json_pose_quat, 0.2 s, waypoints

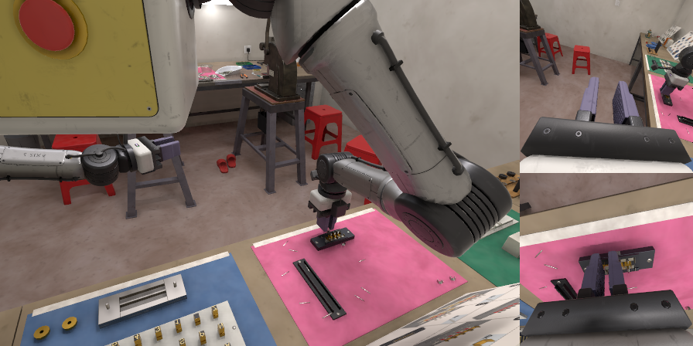R 247 -446 45, 0 0 -100, 32 -95 0, 10. L 371 -43 221, 56 -83 0, -83 -56 0, 24. Base. Camera -339 -189 554, 86 -11 -51, -10 -99 3
{"right": {"position": [0.247, -0.446, 0.045], "rotation": [0.001, 0.987, 0.161, 0.000], "gripper": 0.010}, "left": {"position": [0.371, -0.043, 0.221], "rotation": [0.333, 0.623, -0.334, 0.624], "gripper": 0.024}, "base": [0.000, 0.000, 0.000]}

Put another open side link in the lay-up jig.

{"right": {"position": [0.247, -0.446, 0.043], "rotation": [0.000, 0.987, 0.160, 0.000], "gripper": 0.009}}
